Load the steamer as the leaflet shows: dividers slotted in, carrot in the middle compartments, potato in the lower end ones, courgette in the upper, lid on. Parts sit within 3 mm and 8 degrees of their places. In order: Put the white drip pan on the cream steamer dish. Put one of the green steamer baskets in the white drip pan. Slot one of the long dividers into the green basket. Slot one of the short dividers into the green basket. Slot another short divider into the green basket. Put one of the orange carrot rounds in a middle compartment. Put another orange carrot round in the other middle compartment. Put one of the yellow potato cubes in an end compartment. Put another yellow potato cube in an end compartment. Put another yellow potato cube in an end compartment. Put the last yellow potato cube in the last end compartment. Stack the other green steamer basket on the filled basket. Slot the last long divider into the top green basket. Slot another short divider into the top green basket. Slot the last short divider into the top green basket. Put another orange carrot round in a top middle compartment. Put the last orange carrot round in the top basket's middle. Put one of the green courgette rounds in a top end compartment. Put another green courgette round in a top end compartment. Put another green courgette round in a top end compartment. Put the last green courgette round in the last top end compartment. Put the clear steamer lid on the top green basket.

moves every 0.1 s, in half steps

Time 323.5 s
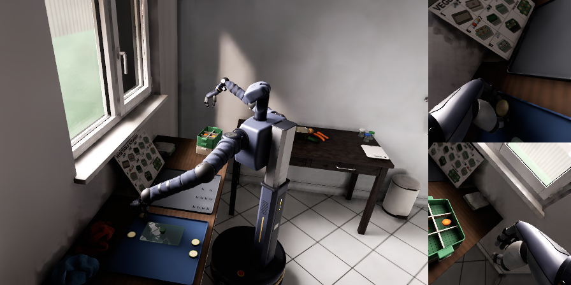C528 R503710813500600500401500484014t515532625i521561625m504561626r488562622l472563609e584687772 L418777563500600500566500425022t515479624i516428625m506456573r490460565l479461559e499688536

Lt503470490i504529490m500500497r500500497
Lt502472491i504527491m500500497r500500497l501500497
L501486503t501477493i504524493m500500497
L504464508t501481495i501521494m500500497r500500497
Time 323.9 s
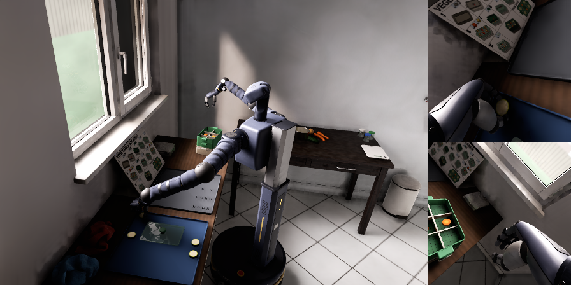C528 R503710813500600500401500484014t515532625i521561625m504561626r488562622l472563609e584687772 L418776563500600500566500425020t515477624i517429625m506456569r490460561l479461555e500688535

L513454530498502499500t501484496i500517496m500500497r500500497l500500498
L529460564t501487497i501514497m500500497l500500498
L537466590501504498500t501489498i501512498m500500497r500499498
L537470597501504498500t501491498i502511498m500500497l500499498
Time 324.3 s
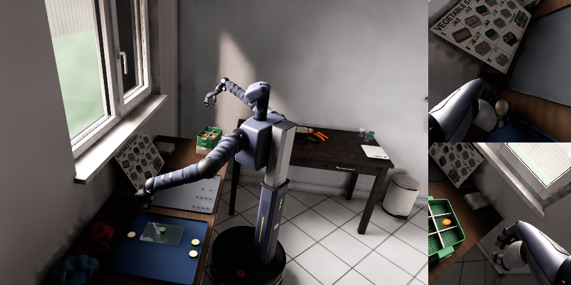C528 R504710813500600500401500484014t515532625i521561625m504561626r488562622l472563609e584687772 L424767576500600499565499424021t515478624i515428625m506456565r491460558l479461553e503680535

L537474599498504499500i502510498m500499498r499499499
L537476599498506499500t500491498i501509498m500499498r499499499
L539476599501506498500t500490498i501511498l500499499
L539476599501504498500t501485497i502515497r500499499
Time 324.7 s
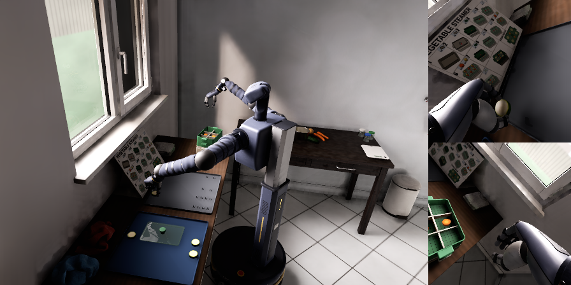C528 R503710813500600500401500484014t515532625i521561625m504561626r488562622l472563609e584687772 L430762595500600498562498422022t515478624i515429625m506455563r490459557l479460552e499671538

L541478600501504498500t501483496i502517496r500499499l500499500
L541478598501504498500r500498499l500499500
L541478598501504498500t501484497i502515496
L539476597t501485497
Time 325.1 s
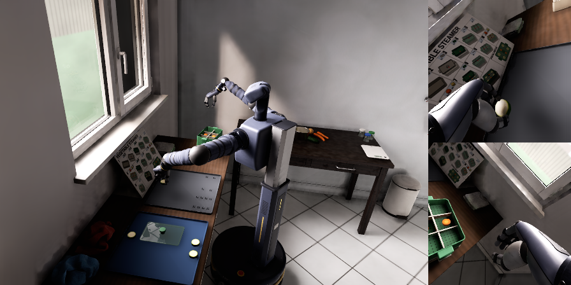C528 R503710813500600500401500484014t515532625i521561625m504561626r488562622l472563609e584687772 L441756619502600498559497419021t515478624i515429625m506455563r490457556l478459551e492669542

L539474597498504499500t501486497i502514497
L541472598498504499500t501486497i501513497
L541472598499504497500
L539472597501504498500
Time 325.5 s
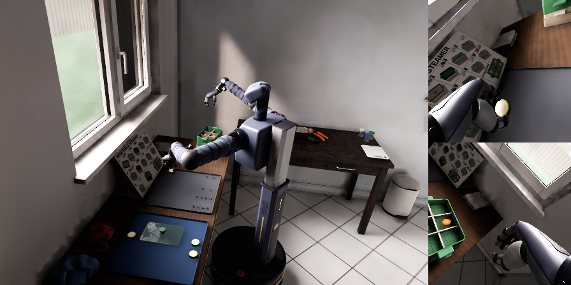C528 R504710813500600500401500484014t515532625i521561625m504561626r488562622l472563609e584687772 L449750641502600496557496418021t515478624i515429625m506455563r490457556l478458551e481680547

L539474597500504500500
L541476600498504499500t501487497i502512497
L542476602498506499500t501487498e429570594
L540474602498506499500
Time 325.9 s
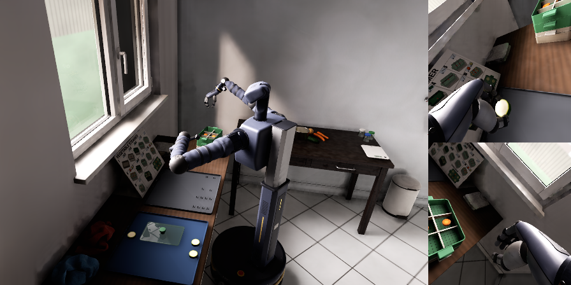C528 R503710813500600500401500484014t515532625i521561625m504561626r488562622l472563609e584687772 L458745663503600496554495416021t515478624i516429625m506455563r490457556l478458551e466696564

L541474600498504499500t501485497i502514497
L543480599498504499500t501484496i501515496
L544482597500504500500i501515497
L544480595500504500500t501485497i501514497
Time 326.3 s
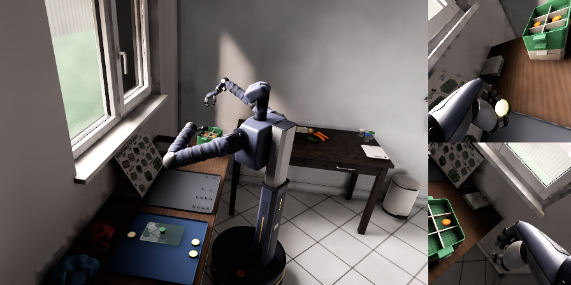C528 R503710813500600500401500484014t515532625i521561625m504561626r488562622l472563609e584687772 L467740685503600494551494414021t515478624i515429625m506455563r490457556l478458551e455706590

L545480593498506499500e483514621
L549482594498506499500t501486497e491504621
L553486594500504500500t501487497i502513497e502502621
L558490593500504500500t500488498i501512498e510500615
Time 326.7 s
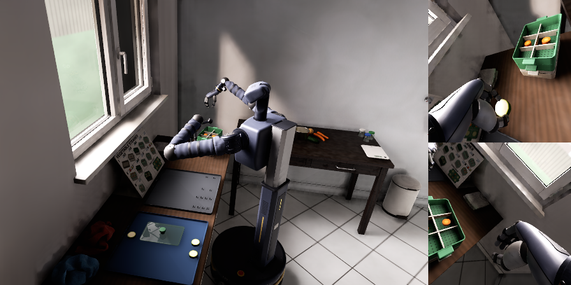C528 R503710813500600500401500484014t515532625i521561625m504561626r488562622l472563609e584687772 L476737703504600493548492413021t515478624i515429625m506455563r490457556l478458551e453708618

L561494590500506500500t500489498
L564494587500506500500
L565496585498506499500t501490498i502511498
L565500585t501492498i502509498
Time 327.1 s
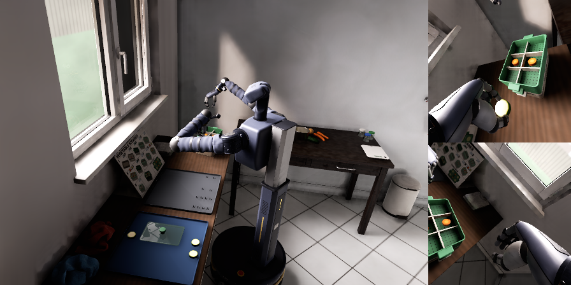C528 R503710813500600500401500484014t515532625i521561625m504561626r488562622l472563609e584687772 L492735725504600491544490411021t515478624i515429626m506455563r490457556l478458551e459708642

L563502582501504498500t500494499i501507499m500500501
L561506582501506498500i500506499m500500502r500500501l501500501
L549508569t501490498i501509498
L532512544502502501500t501488498i501511498
